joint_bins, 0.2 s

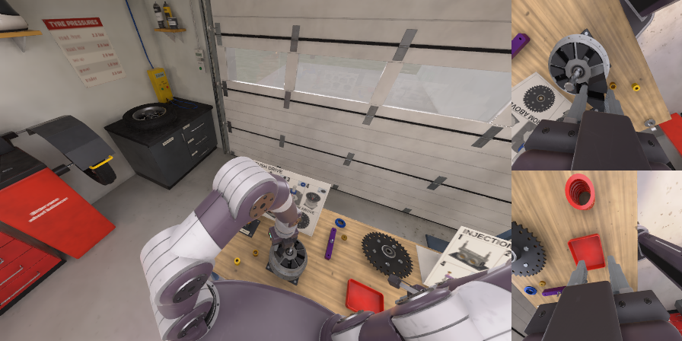R joints 60 14 32 121 0 13 47, 197 -421 180, 0 1 -100, -96 29 0, 40. L joints -39 15 33 106 -1 26 -112, 319 -18 204, 0 1 -100, -48 88 1, 34. Torso joints 780. Base. Camera 21 15 880, 71 15 -69, 21 -98 0

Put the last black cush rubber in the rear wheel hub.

128 128 128 128 128 128 128 109 125 138 134 123 127 117 116 58 128 128 128 128
